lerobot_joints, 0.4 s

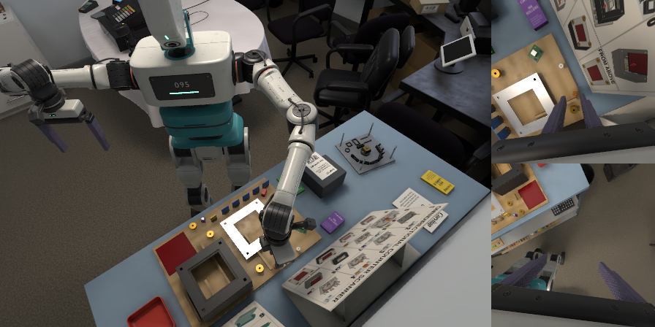R joints 124 68 -89 119 -62 112 -124, 330 -305 306, 0 -1 -100, -1 -100 1, 128. L joints 91 28 -100 49 -83 84 -51, 616 279 78, -1 0 -100, 95 31 -1, 34. Torso joints 395. Base. Camera 929 248 930, -62 -6 -78, 0 100 -7
{"right_j1.pos": 124.2, "right_j2.pos": 68.1, "right_j3.pos": -89.0, "right_j4.pos": 118.5, "right_j5.pos": -62.1, "right_j6.pos": 111.9, "right_j7.pos": -123.6, "right_grip.pos": 100, "left_j1.pos": 90.6, "left_j2.pos": 27.8, "left_j3.pos": -99.6, "left_j4.pos": 49.5, "left_j5.pos": -83.2, "left_j6.pos": 83.8, "left_j7.pos": -50.8, "left_grip.pos": 26, "t1.pos": 394.7, "forward.pos": 0.0, "left.pos": 0.0, "turn_left.pos": 0.0}

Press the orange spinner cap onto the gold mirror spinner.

{"right_j1.pos": 124.2, "right_j2.pos": 68.2, "right_j3.pos": -89.0, "right_j4.pos": 118.5, "right_j5.pos": -62.0, "right_j6.pos": 111.9, "right_j7.pos": -123.6, "right_grip.pos": 100, "left_j1.pos": 87.6, "left_j2.pos": 26.2, "left_j3.pos": -99.8, "left_j4.pos": 46.7, "left_j5.pos": -84.3, "left_j6.pos": 80.5, "left_j7.pos": -52.1, "left_grip.pos": 26, "t1.pos": 394.7, "forward.pos": -0.2, "left.pos": 0.1, "turn_left.pos": 0.0}
